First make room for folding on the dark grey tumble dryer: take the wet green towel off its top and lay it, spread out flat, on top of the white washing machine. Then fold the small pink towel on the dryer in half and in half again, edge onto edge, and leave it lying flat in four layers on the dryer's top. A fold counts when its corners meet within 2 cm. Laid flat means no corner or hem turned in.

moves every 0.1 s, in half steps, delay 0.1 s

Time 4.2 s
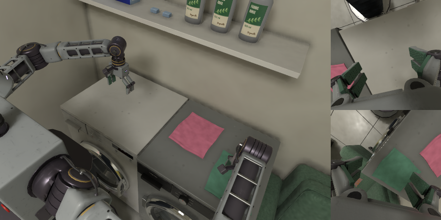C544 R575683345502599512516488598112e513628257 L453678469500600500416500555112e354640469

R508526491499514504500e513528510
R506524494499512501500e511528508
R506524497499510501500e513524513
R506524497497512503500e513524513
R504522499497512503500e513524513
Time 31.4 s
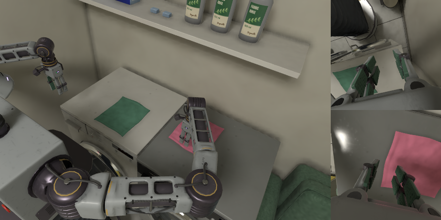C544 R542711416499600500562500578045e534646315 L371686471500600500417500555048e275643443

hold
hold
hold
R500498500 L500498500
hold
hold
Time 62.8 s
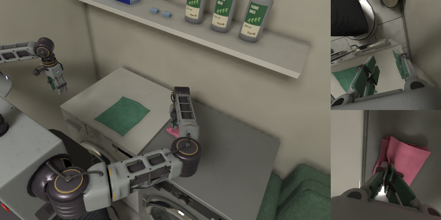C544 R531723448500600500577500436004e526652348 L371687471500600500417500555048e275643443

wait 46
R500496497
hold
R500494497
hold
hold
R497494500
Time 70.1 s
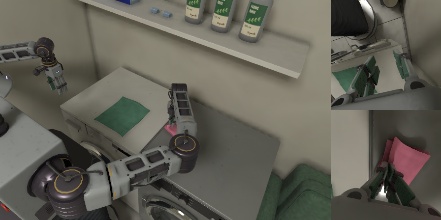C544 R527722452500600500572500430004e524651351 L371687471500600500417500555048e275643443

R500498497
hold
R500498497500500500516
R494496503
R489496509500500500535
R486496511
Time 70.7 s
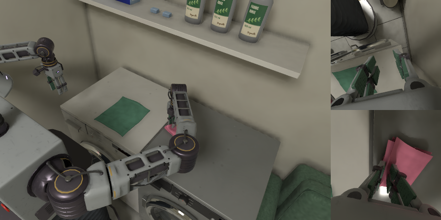C544 R527722453500600500572500430024e524652352 L371687471500600500417500555048e275643443

R486492509500500500509
R492466500
R503438489
R512430473
R518436459501500501503e518470464 Le507500504
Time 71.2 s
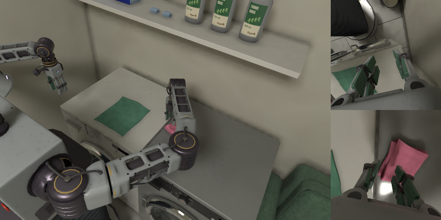C544 R525713453500600500572500430043e524649353 L371687472500600500417500555048e275643443

R526444445
R532448433
R536450426
R537450422
R537450422
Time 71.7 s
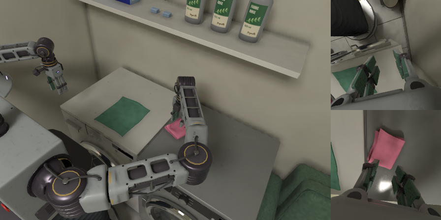C544 R533699436500600501572501430046e531642337 L371687471500600500417500555048e275643443

R536452423497500500503
R536452423
R532454428
R521470453
R507488484500500500500
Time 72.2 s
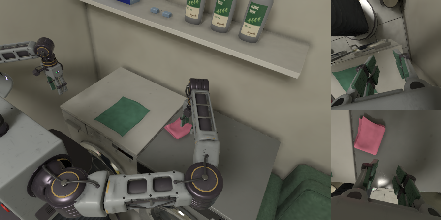C544 R542687417500600500572500430049e534639317 L371687471500600500417500555048e275643443

hold
hold
hold
hold
hold
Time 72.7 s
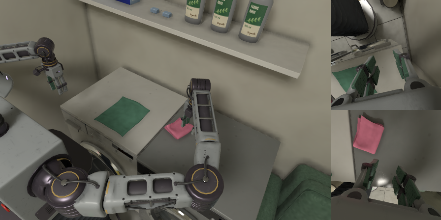C544 R542687416500600500572500430049e534639316 L371687471500600500417500555048e275643443

hold
R500498497
hold
hold
hold
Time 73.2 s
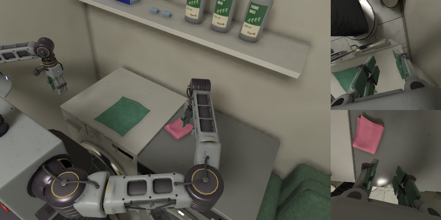C544 R543687416500600500572500430049e534639316 L371687471500600500417500555048e275643443

hold
hold
hold
hold
hold
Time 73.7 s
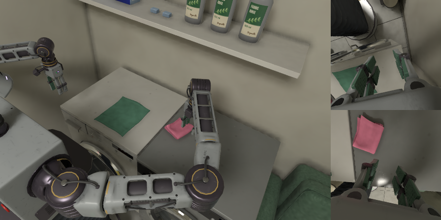C544 R542687416500600500572500430049e534639316 L371687471500600500417500555048e275643443

done
